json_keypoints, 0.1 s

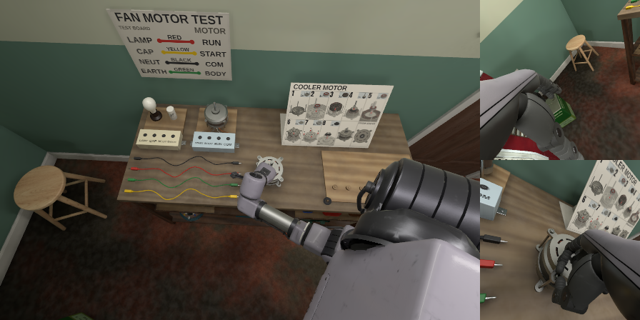R 300 -370 75, 1 0 -100, 1 -100 0, 0, tips 14 35 108, 21 54 110, 5 45 63, -12 43 56, -28 40 51. L 265 414 197, 0 0 -100, -99 -14 0, 96, tips 15 12 123, 26 -105 124, 5 -106 125, -16 -106 122, -40 -102 103. Base. Head -57 65. Camera 193 -51 953, 23 -35 -91, -84 -54 0
{"right": {"points": [298.9, -370.1, 194.9, 299.9, -359.6, 74.9, 300.1, -379.6, 74.9], "thumb": [14.3, 34.8, 108.1], "index": [21.5, 53.8, 109.7], "middle": [5.0, 44.7, 63.2], "ring": [-11.7, 42.5, 56.4], "little": [-27.6, 39.6, 51.5]}, "left": {"points": [265.2, 414.0, 317.4, 207.4, 406.1, 197.5, 322.3, 422.3, 197.2], "thumb": [15.0, 12.0, 123.1], "index": [25.9, -105.5, 124.4], "middle": [5.0, -106.2, 125.3], "ring": [-16.1, -106.3, 121.7], "little": [-39.7, -102.0, 103.2]}, "base": [0.0, 0.0, 0.000], "head": [-0.995, 1.134]}

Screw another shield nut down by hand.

{"right": {"points": [300.3, -366.7, 195.9, 303.0, -357.2, 75.9, 297.9, -376.6, 75.9], "thumb": [15.3, 35.8, 107.1], "index": [21.5, 52.8, 108.7], "middle": [5.0, 44.8, 63.2], "ring": [-11.6, 42.6, 56.3], "little": [-27.4, 39.7, 51.4]}, "left": {"points": [265.7, 414.2, 317.5, 207.9, 406.1, 197.7, 322.8, 422.3, 197.3], "thumb": [15.0, 11.9, 123.1], "index": [25.9, -105.4, 124.4]}}
